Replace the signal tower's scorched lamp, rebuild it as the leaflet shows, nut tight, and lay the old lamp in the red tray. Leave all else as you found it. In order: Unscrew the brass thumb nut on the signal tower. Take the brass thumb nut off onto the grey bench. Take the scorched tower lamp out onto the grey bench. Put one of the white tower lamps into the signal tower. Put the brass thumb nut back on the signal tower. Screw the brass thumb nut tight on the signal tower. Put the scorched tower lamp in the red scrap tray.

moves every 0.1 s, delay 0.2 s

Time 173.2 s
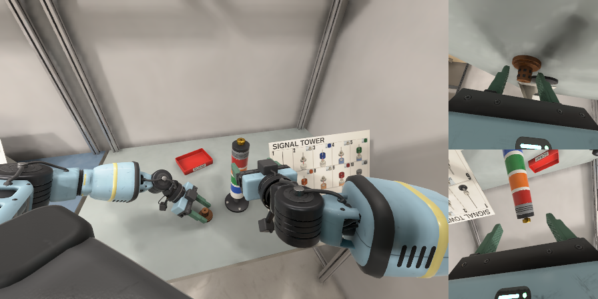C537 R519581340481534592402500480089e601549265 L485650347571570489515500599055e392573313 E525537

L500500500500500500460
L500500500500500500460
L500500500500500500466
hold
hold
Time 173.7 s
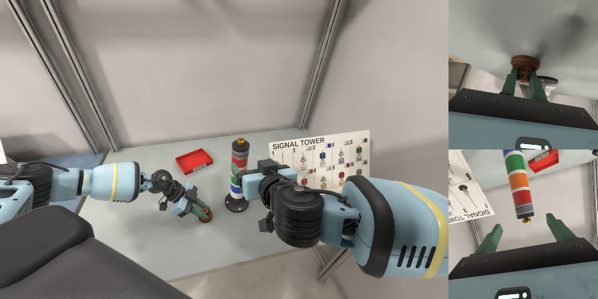C537 R519581340481534592402500480089e601549265 L485650347571570489515500599024e392573313 E525537

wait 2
L500494500
L500488500
L500479502500499500500
L498473504
L495475514500496500500
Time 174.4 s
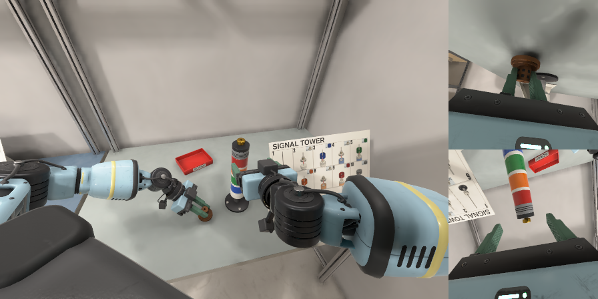C537 R519581340481534592402500480089e601549265 L485647347571570489515500599024e392572313 E525537

L492483524500492500500
L487491538500487500500
L483497548500484500500
L481499553500482500500
L481499555500481500500
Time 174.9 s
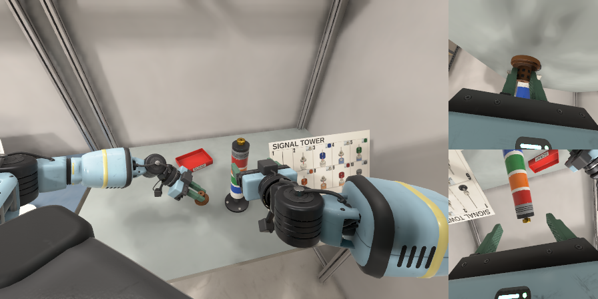C537 R519581340481534592402500480089e601549265 L480637360572570500500500600024e389567312 E525537

L480499556500481500500
L479499556501481500500
L479500555501481500500
L479499555500480500500
L479499555500481500500
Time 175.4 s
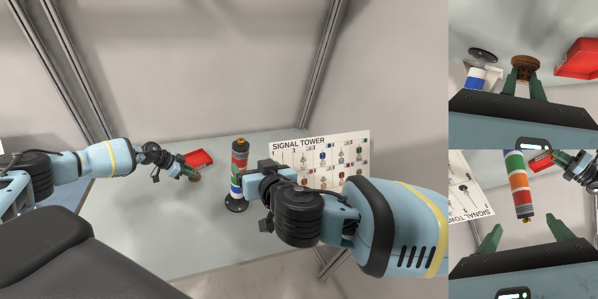C537 R519581340481534592402500480089e601549265 L470636390568569524466500594024e394568316 E525537

L480499553501482501500
L482500545501484501500
L486500535500487501500
L491499522500492500500
L496500511500496500500
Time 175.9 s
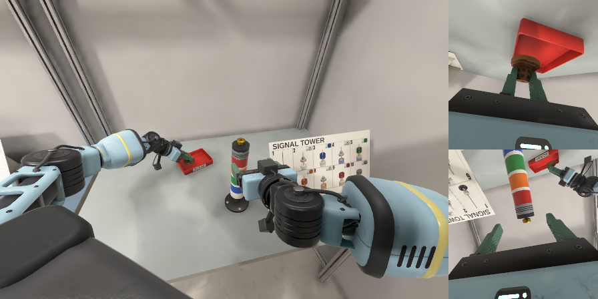C537 R519581340481534592402500480089e601549265 L459636416557569544438500579024e406571322 E525537

L498501504
hold
hold
hold
L500503499
L501507499
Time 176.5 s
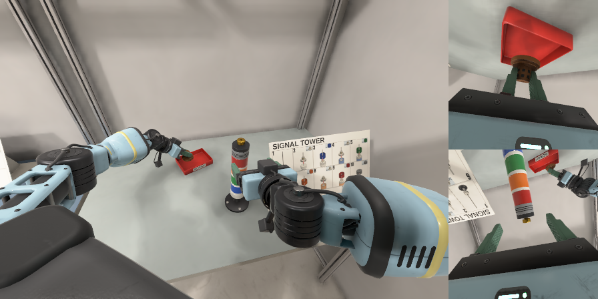C537 R519581340481534592402500480089e601549265 L458636421554569547434500575024e411572324 E525537

L502513498
L502517497
L502519497
L502519497
L502515498
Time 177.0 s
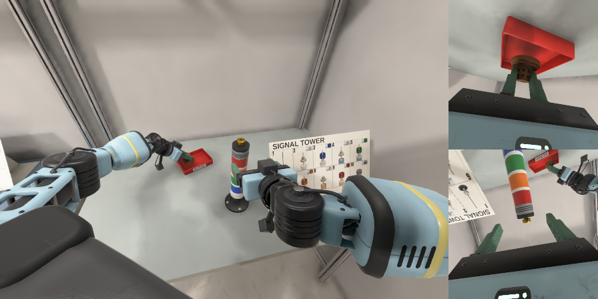C537 R519581340481534592402500480089e601549265 L458641420554570547434501575024e413575324 E525537

L500511499
L500508500
L500506500
L500503500
L500502500500500500536
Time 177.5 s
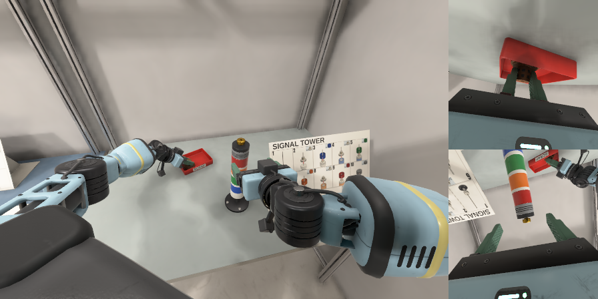C537 R519581340481534592402500480089e601549265 L459648419554569547434500575024e417580323 E525537

hold
hold
hold
hold
hold
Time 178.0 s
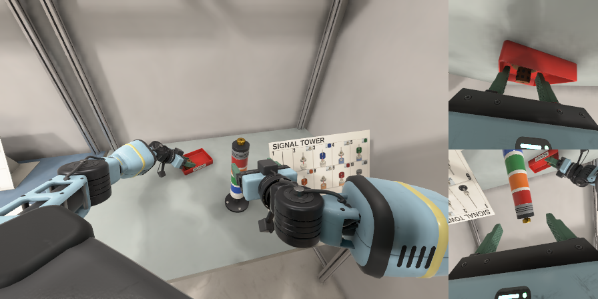C537 R519581340481534592402500480089e601549265 L459649419554569548434500575060e418580323 E525537

hold
hold
L498495499
L495489496
L490478493
L487470489
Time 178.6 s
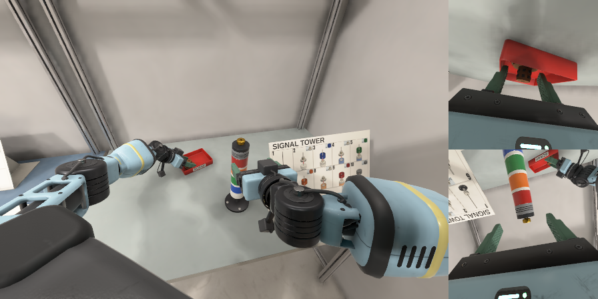C537 R519581340481534592402500480089e601549265 L458648419554569547434500575060e417580323 E525537

L485464486
L485464485
L488470488
L491478492
L496488496
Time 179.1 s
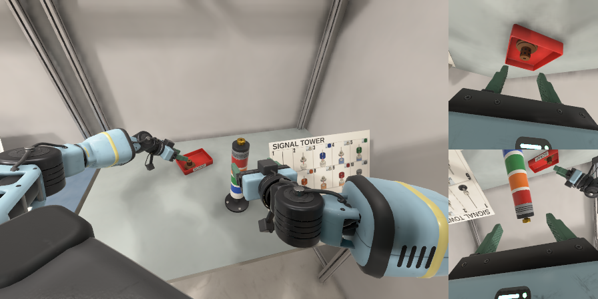C537 R519581340481534592402500480089e601549265 L451631413554569548433500575060e399567319 E525537

L498495499
hold
hold
hold
hold
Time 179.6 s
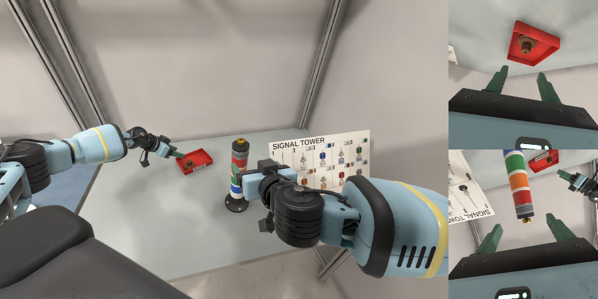C537 R519581340481534592402500480089e601549265 L449627411554569548434500575060e394563317 E525537

hold
hold
hold
hold
hold
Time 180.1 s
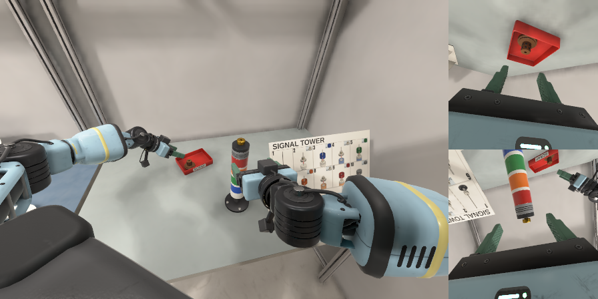C537 R519581340481534592402500480089e601549265 L449627411554569547434500575060e394563317 E525537

done
